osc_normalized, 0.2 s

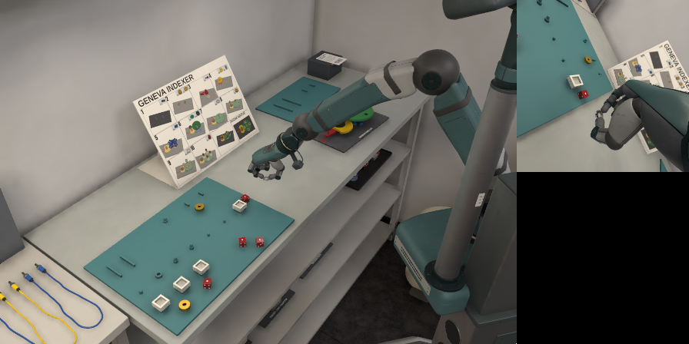R 425 470 76, 15 -8 -99, 44 90 0, 6, tips 18 32 107, 18 60 108, 7 44 64. Base. Camera -690 740 960, 78 -17 -60, -22 -98 -1

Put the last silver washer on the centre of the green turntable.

[0.193, -0.221, 0.008, 0.003, 0.002, -0.134, 1.00, 0.000, 0.000, 0.000, 0.000, 0.000, 0.000, 0.000, 0.000, 0.000, 0.000, 0.000, 0.000]
